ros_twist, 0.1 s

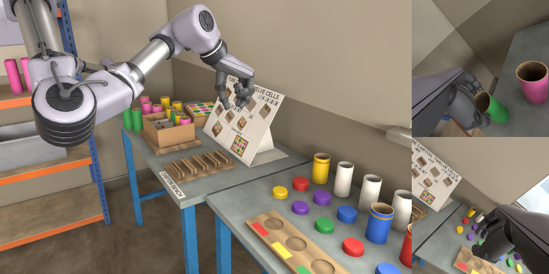R 438 -381 1133, 1 1 -100, 100 -1 1, 21, tips 15 29 124, 22 65 125, 5 65 125, -11 40 66, -27 37 60. L 394 702 896, 0 0 -100, -64 -76 0, 44, tips 15 -17 124, 23 -76 125, 5 -75 125, -11 -40 60, -27 -38 55. Base. Camera 36 -1027 1374, 41 82 -40, 89 -46 -4

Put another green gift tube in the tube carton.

right_twist: {linear: {x: 0.000, y: 0.000, z: 0.000}, angular: {x: 0.00, y: 0.00, z: 0.00}}
right_gripper: {position: 0.021}
right_thumb: {thumb_x: 0.000, thumb_y: 0.000, thumb_z: 0.000}
right_index: {index_x: 0.000, index_y: 0.000, index_z: 0.000}
right_middle: {middle_x: 0.000, middle_y: 0.000, middle_z: 0.000}
right_ring: {ring_x: 0.000, ring_y: 0.000, ring_z: 0.000}
right_little: {little_x: 0.000, little_y: 0.000, little_z: 0.000}
left_twist: {linear: {x: 0.000, y: 0.000, z: 0.090}, angular: {x: 0.00, y: 0.00, z: 0.00}}
left_gripper: {position: 0.029}
left_thumb: {thumb_x: 0.000, thumb_y: 0.000, thumb_z: 0.000}
left_index: {index_x: 0.000, index_y: 0.000, index_z: 0.000}
left_middle: {middle_x: 0.000, middle_y: 0.000, middle_z: 0.000}
left_ring: {ring_x: 0.000, ring_y: -0.010, ring_z: -0.014}
left_little: {little_x: 0.000, little_y: -0.010, little_z: -0.018}
cmd_vel: {linear: {x: 0.000, y: 0.000}, angular: {z: 0.00}}
